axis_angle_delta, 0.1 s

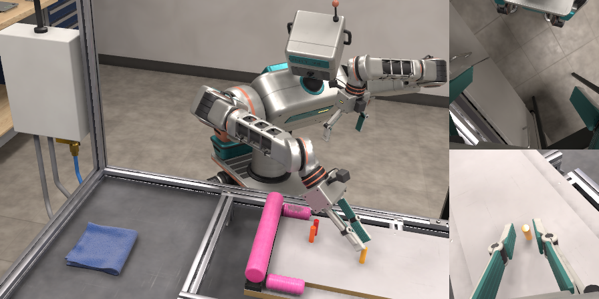R 910 -394 981, 67 32 -67, 43 -90 0, 30. L 438 -16 947, -12 0 -99, 0 100 0, 144. Camera 1588 -1242 1831, -72 47 -51, 52 85 4

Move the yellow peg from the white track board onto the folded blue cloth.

right position: 0.8 0.2 -2.4; rotation: 0.15 -0.91 -0.40 0.2
left position: 0.0 0.0 0.0
